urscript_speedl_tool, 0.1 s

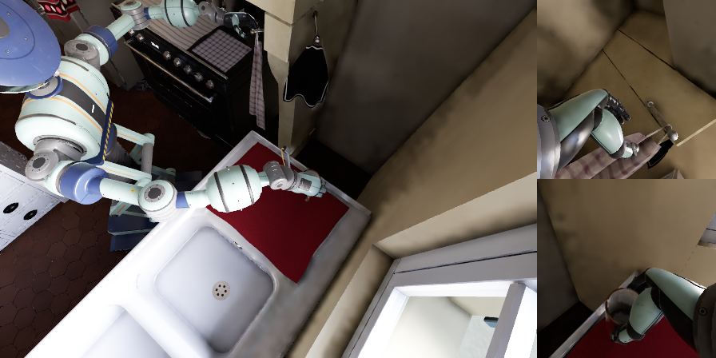R 179 819 366, 17 89 43, 93 0 -37, 64, tips 15 5 125, 21 84 125, 4 84 125, -12 79 122. L -46 721 1001, 53 18 -83, -85 0 -53, 45, tips 15 -17 124, 21 -77 125, 4 -77 125, -12 -78 122. Camera 1842, 4 91 41, 100 -4 0

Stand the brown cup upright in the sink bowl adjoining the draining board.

speedl(in_tool([-0.024, -0.004, -0.016, -0.03, 0.00, 0.08]), a=5) # right
rq_move(124) # right
set_thumb([0.000, 0.000, 0.000]) # right
set_index([0.000, 0.000, 0.000]) # right
set_middle([0.000, 0.000, 0.000]) # right
set_ring([0.000, 0.000, 0.000]) # right
speedl(in_tool([0.000, 0.000, 0.000, 0.00, 0.00, 0.00]), a=5) # left
rq_move(136) # left
set_thumb([0.000, 0.000, 0.000]) # left
set_index([0.000, 0.000, 0.000]) # left
set_middle([0.000, 0.000, 0.000]) # left
set_ring([0.000, 0.000, 0.000]) # left
